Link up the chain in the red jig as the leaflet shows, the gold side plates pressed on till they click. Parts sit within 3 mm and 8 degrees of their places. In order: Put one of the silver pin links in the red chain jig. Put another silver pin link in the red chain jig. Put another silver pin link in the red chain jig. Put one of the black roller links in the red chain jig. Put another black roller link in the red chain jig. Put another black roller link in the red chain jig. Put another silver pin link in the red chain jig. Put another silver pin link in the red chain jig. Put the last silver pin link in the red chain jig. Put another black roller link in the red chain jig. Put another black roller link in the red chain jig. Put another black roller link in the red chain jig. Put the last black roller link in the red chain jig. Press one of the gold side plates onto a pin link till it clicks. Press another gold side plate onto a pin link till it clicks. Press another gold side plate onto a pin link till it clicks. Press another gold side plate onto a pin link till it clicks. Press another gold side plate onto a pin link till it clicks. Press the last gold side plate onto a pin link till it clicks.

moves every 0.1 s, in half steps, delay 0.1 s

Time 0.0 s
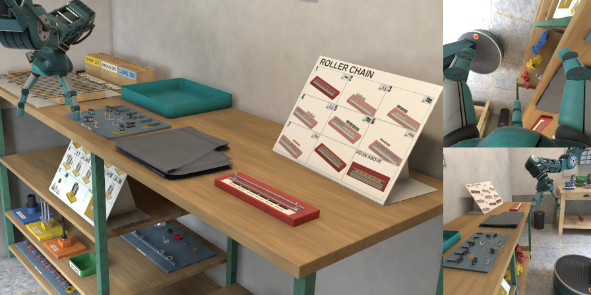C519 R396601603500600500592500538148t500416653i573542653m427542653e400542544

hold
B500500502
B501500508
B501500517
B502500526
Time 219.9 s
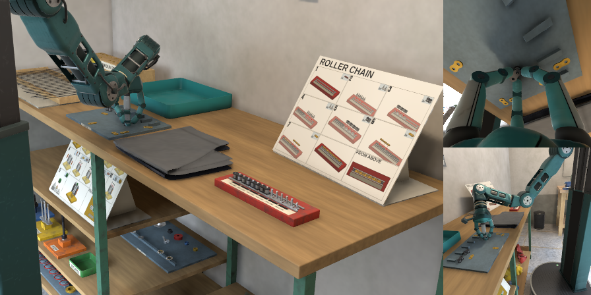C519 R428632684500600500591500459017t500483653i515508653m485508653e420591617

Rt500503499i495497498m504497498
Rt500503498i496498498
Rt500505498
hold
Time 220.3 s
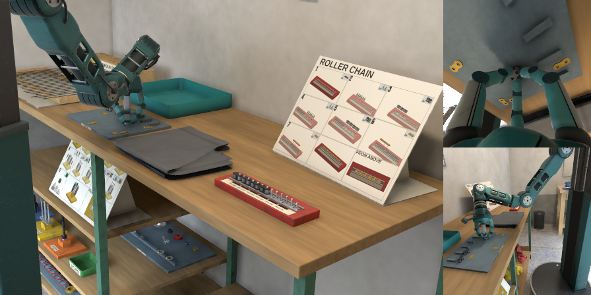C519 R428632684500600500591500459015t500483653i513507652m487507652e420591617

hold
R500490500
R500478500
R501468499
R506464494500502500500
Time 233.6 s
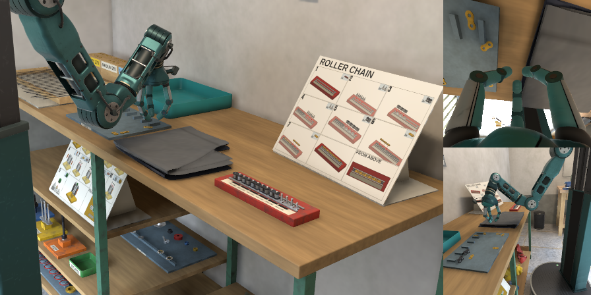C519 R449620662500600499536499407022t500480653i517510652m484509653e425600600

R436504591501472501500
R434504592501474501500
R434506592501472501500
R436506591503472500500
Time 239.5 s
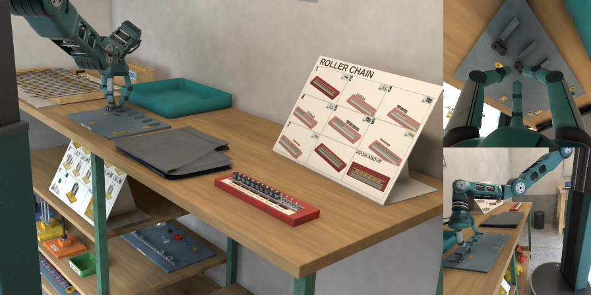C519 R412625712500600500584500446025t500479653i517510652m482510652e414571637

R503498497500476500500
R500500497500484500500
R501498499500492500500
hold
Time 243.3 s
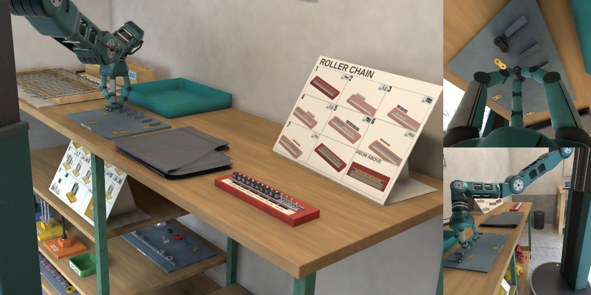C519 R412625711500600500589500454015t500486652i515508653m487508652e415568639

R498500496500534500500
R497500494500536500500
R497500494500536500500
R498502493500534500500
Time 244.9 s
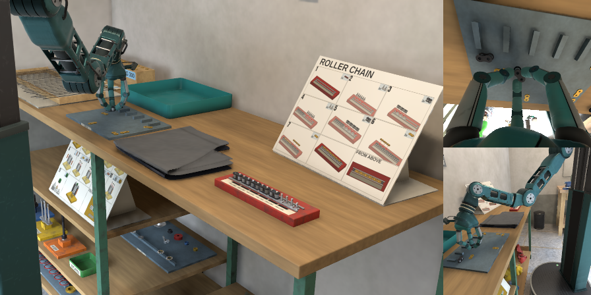C519 R411628707500600500528500404015t500486652i514508652m486508652e408585627

R500522500m503500500
Rm503500499
R500504500t500501500i497498499m502500499
R500500500i499499500m501500500
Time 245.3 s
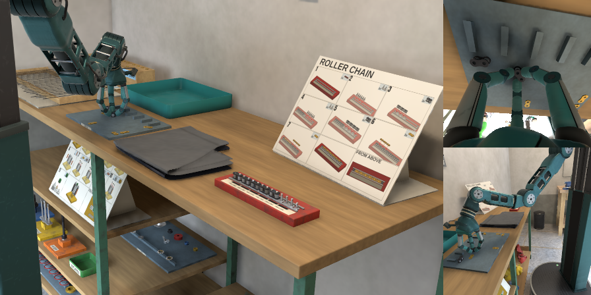C519 R411632707500600500529500404015t500486652i515508652m486508652e408586626

Rt500499500i501500500m499500500
Rt500499500m498501500
Rt500498500i502501500m498501500
Rt500497500m497502500
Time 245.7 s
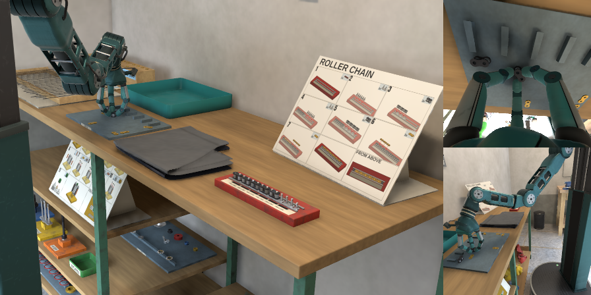C519 R411632707500600500529500404018t500484653i516509653m485508652e408586626

Rt500496500i504502500m496502500
Rt500495500i502501500
hold
hold
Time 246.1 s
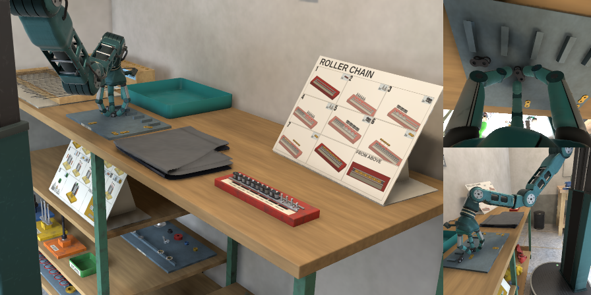C519 R411632707500600500529500404026t500480653i518511653m482511652e408586626

R500498500
R500486500
R500472500
R500466500
R500468500t500501500i499499500m501500500
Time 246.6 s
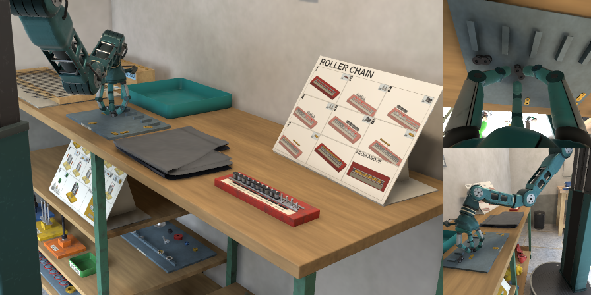C519 R411629707500600500529500404027t500478653i518511653m481511652e408586626

R500478500500488500500
R501492501500476500500
R503500500500468500500
R504500498500466500500
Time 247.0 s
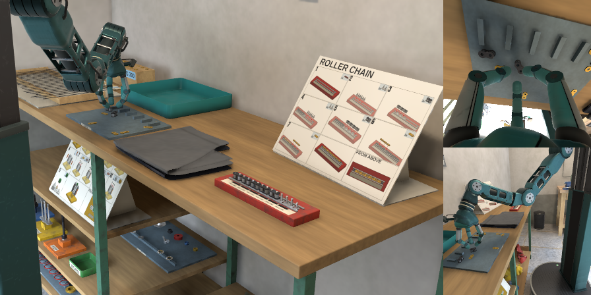C519 R411624707500600500536500407025t500479653i518510653m482511652e408584628

R504500498500464500500i501500500
R503500500499462501500
R501500499499462501500
R503500500500464500500
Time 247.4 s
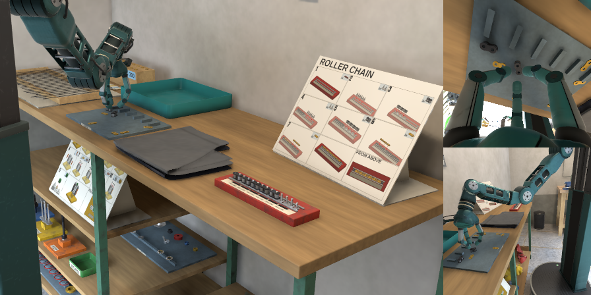C519 R412625707500600500559500420025t500479653i518510653m482510652e411582630

R503500500500464500500
R504500498500462500500
R504498498500462500500
R503498497500464500500
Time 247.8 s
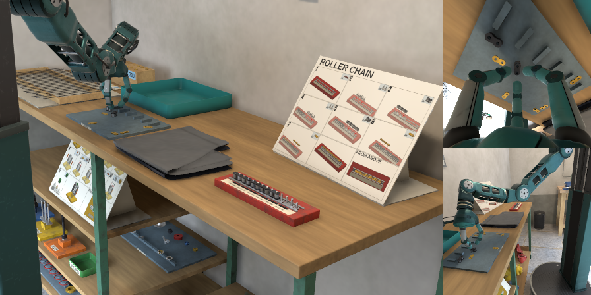C519 R412625707500600500579500438026t500479653i518510653m482510652e413578632

R501500499499464501500
R503500500499464501500
R503498500500466500500
R501500499500472500500
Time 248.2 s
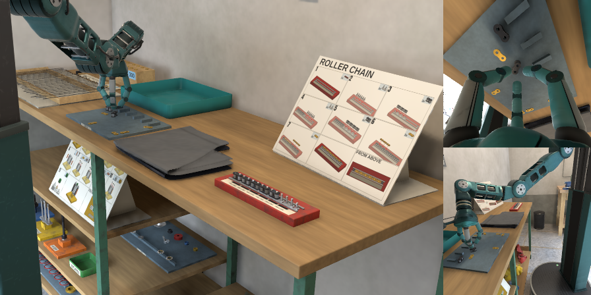C519 R413625707500600500592500461026t500479653i518510653m482510652e415572636

R501500499500480500500
R501500501500490500500
R500500500500496500500
hold
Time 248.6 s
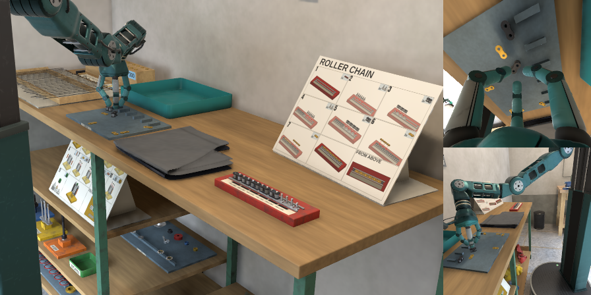C519 R413625707500600500597500476026t500479653i518510653m482510652e416568638

hold
hold
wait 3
R501516499500502500500
R501532499500504500500
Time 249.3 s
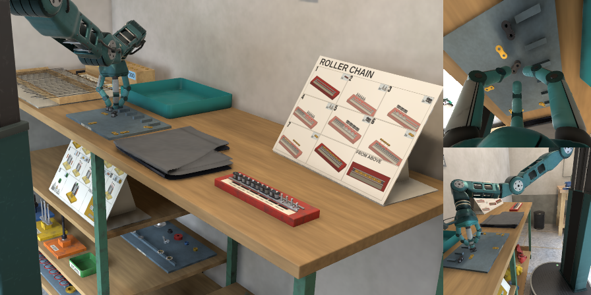C519 R413625707500600500597500476026t500479653i518510653m482510652e416568638

R500534497
R500526500
R500516500
R500506500
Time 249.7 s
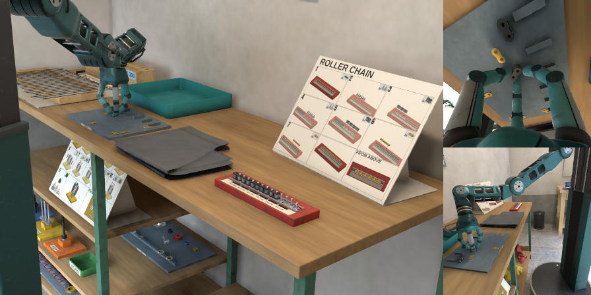C519 R413631706500600500597500475026t500479653i518510653m482510652e416569638

R500502500
hold
hold
Rt500503500i497498500m502499500
Rt500505500i495497500m504498500
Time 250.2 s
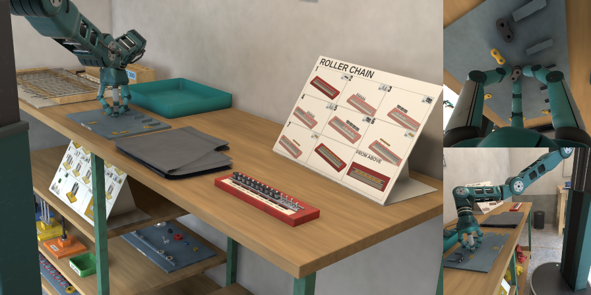C519 R413632706500600500597500475025t500479653i518510653m482510652e416569638

Rt500505500
Rt500505500i495497500m504498500
Rt500501500i499499500m504498500
Rt500503499i496498498m503499499
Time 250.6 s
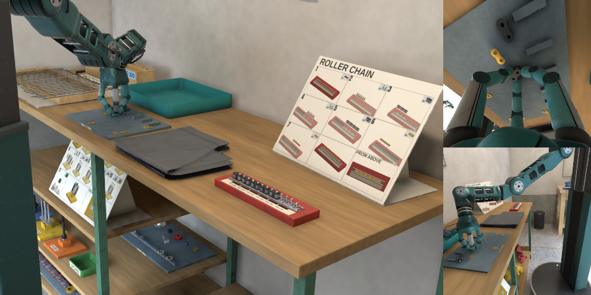C519 R413632706500600500597500475017t500484653i514508654m485509653e416569638

Rt500503498i495497497m503498498
Rt500504498
Ri497498498
hold
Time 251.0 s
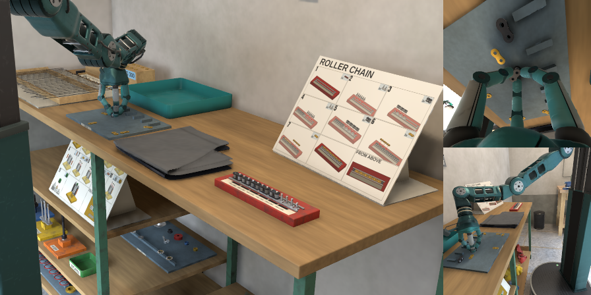C519 R413632707500600500597500475015t500484653i513508653m486508652e416569638

hold
R500490500
R500480500
R501468499
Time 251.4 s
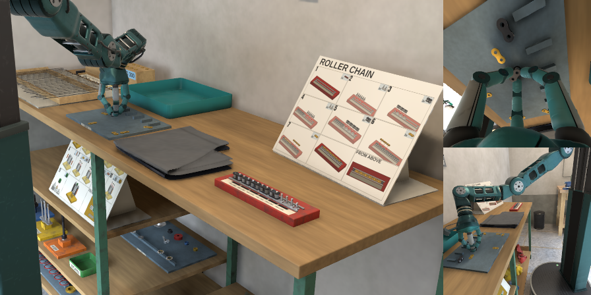C519 R413630707500600500597500475016t500484653i513508652m486508652e416569638

R506464494500502500500
R522470480500512500500
R543482461499522501500
R564490439499528501500
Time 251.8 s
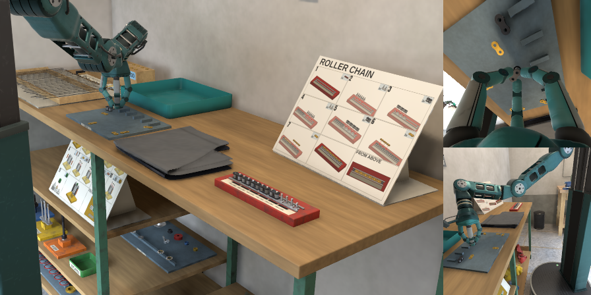C519 R416624704500600500595500469016t500484653i513508652m486508652e416572636

R577490427500532500500
R584492420499534499500
R583494419499534499500
R582494420497534500500i498497499m501498499
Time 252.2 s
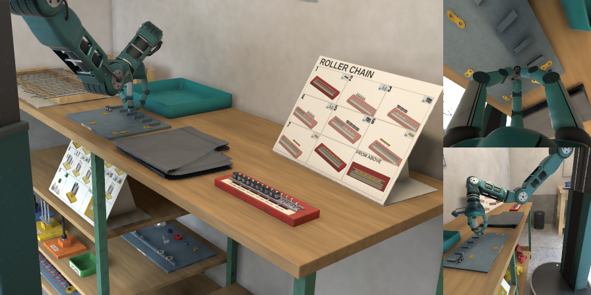C519 R432622689500600500586500448016t500484653i513508652m486508652e422585623

R582494420499534501500i498497499m501498499
R582492420500534500500i498497499m501498499
R580492416499534499500i498497499m501498499
R579494417499534499500i498497499m501498499
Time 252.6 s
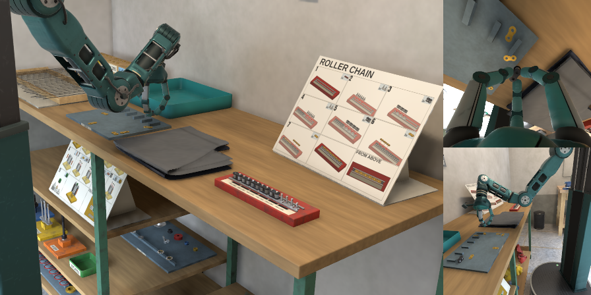C519 R449621672500600501570501429016t500484653i513508653m486508652e429592611

R579498417497534500500i498497498m501498499
R576500418497534500500i498497498m501498499
R574500416499534499500i498497499m501498500
R574500413499534499500i498497499m501498499
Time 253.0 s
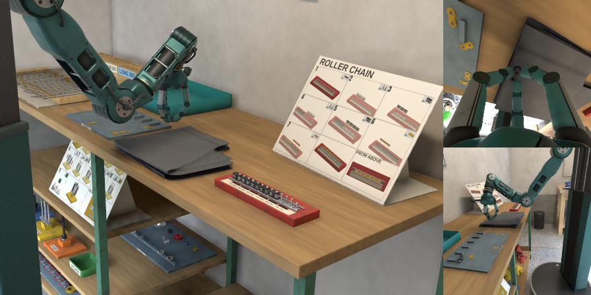C519 R466620654500600500551500414016t500484653i513508652m486508652e434596601

R573500412499534499500t500504498i498497499m501498499
R570498412500534500500i498497499m501498499
R569498411500534500500i498497499m501498500
R567498409499534499500i498497499m501498500
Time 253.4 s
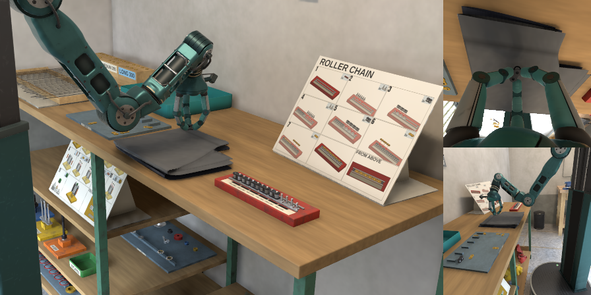C519 R481620636500600501528501404016t500484653i514508653m486508652e438598591

R567498409499534499500i498497498m501498499
R564498409499534499500i498497498m501498499
R563498408499534499500i498497499m501498499
R560498405499534499500i498497499m501498499
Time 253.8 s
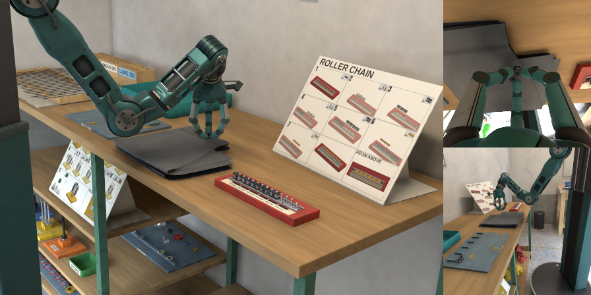C519 R495619617500600500503500400016t500484652i513508652m486508652e443598582

R561498404500534500500i498497499m501498499
R560500402500534500500i498497499m501498500
R557500402499532499500i498497499m501498500
R554500402499532499500i498497499m501498500
